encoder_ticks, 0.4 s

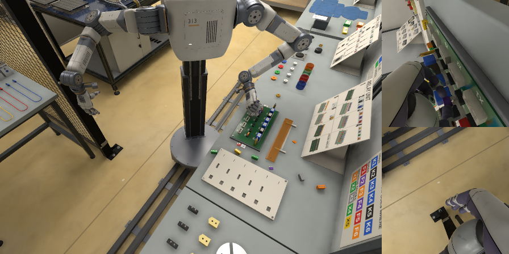R joints 107 134 -129 102 71 -75 -4, 62 -582 101, -66 24 -71, 67 -24 -71, 96, tips 15 -12 123, 21 106 124, 4 106 125, -13 107 122, -28 104 102. L joints -3 64 -86 120 -66 -79 50, 258 319 42, 58 65 -50, -73 68 4, 7, tips 17 -31 107, 18 -60 108, 7 -45 64, -10 -43 57, -22 -41 52. Torso joints 820. Base. Camera 984 -191 910, -62 9 -78, 17 99 -2
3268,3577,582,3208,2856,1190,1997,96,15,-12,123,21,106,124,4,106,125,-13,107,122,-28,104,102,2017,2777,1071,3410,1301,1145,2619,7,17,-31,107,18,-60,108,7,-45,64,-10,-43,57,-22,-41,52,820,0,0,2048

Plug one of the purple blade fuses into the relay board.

3268,3577,582,3208,2856,1190,1997,96,15,-12,123,21,106,124,4,106,125,-13,107,122,-28,104,102,2014,2769,1074,3404,1300,1135,2628,0,17,-34,105,19,-54,105,7,-45,64,-10,-43,56,-22,-41,52,820,0,0,2048
